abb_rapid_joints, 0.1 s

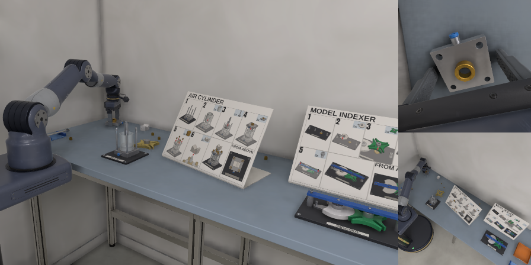R joints -19 75 26 0 80 -96, 692 224 16, 0 0 -100, -90 -43 0, 98. Torso joints 501. Base. Camera -584 -1074 523, 82 48 -30, 52 -85 5
MoveAbsJ [-19.5,74.8,25.5,0.1,79.7,-96.1], vmax, fine, tool0;
g_MoveTo 98.0;
Set_torso [500.6];
Set_base [0.0,0.0,0.0];

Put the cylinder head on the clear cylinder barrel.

MoveAbsJ [-19.5,75.0,25.2,0.0,79.8,-96.1], vmax, fine, tool0;
g_MoveTo 65.5;
Set_base [0.1,0.1,0.0];
